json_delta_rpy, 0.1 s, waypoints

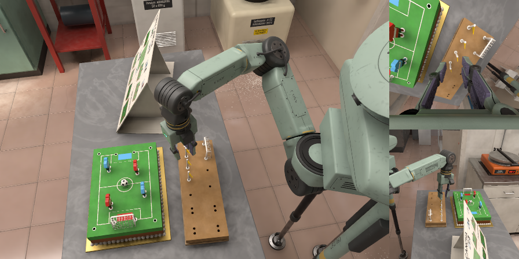R 595 -3 161, -5 -6 -100, -71 -70 7, 34. Base. Camera 461 481 907, 12 -60 -79, -98 -20 0

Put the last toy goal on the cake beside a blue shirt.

{"arm": {"position": {"x": -31.2, "y": -53.1, "z": 1.0}, "rotation": {"roll": -2.9, "pitch": 3.8, "yaw": -15.6}}, "base": {"forward": 0.2, "left": 0.6, "turn_left": 0.0}}
